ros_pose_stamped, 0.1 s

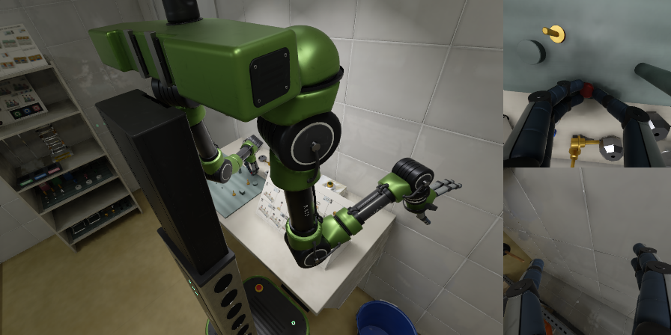R 539 -436 294, 78 -37 -50, 51 -9 86, 126, tips 0 -75 146, 12 74 147, -12 74 147. L 457 424 30, 1 -5 -100, 4 100 -5, 11, tips 0 16 145, 12 -14 147, -12 -11 146. Base. Camera -224 -471 939, 48 63 -61, 73 -67 -12
right_pose: {position: {x: 0.5387, y: -0.4358, z: 0.2944}, orientation: {x: 0.699, y: 0.513, z: 0.237, w: 0.439}}
right_gripper: {position: 0.1261}
right_thumb: {thumb_x: 0.0000, thumb_y: -0.0749, thumb_z: 0.1456}
right_index: {index_x: 0.0115, index_y: 0.0737, index_z: 0.1467}
right_middle: {middle_x: -0.0115, middle_y: 0.0737, middle_z: 0.1467}
left_pose: {position: {x: 0.4568, y: 0.4242, z: 0.0301}, orientation: {x: 0.018, y: 1.000, z: -0.025, w: 0.004}}
left_gripper: {position: 0.0113}
left_thumb: {thumb_x: 0.0000, thumb_y: 0.0159, thumb_z: 0.1447}
left_index: {index_x: 0.0115, index_y: -0.0135, index_z: 0.1466}
left_middle: {middle_x: -0.0115, middle_y: -0.0114, middle_z: 0.1462}
base: {forward: 0.0000, left: 0.0000, turn_left: 0.000}

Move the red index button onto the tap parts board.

right_pose: {position: {x: 0.5392, y: -0.4356, z: 0.2942}, orientation: {x: 0.699, y: 0.514, z: 0.237, w: 0.438}}
right_thumb: {thumb_x: 0.0000, thumb_y: -0.0748, thumb_z: 0.1456}
right_index: {index_x: 0.0115, index_y: 0.0736, index_z: 0.1468}
right_middle: {middle_x: -0.0115, middle_y: 0.0736, middle_z: 0.1468}
left_pose: {position: {x: 0.4540, y: 0.4234, z: 0.0247}, orientation: {x: 0.017, y: 1.000, z: -0.026, w: 0.003}}
left_gripper: {position: 0.0000}
left_thumb: {thumb_x: 0.0000, thumb_y: 0.0026, thumb_z: 0.1394}
left_index: {index_x: 0.0115, index_y: -0.0006, index_z: 0.1416}
left_middle: {middle_x: -0.0115, middle_y: -0.0017, middle_z: 0.1425}
base: {forward: 0.0001, left: 0.0001, turn_left: 0.000}
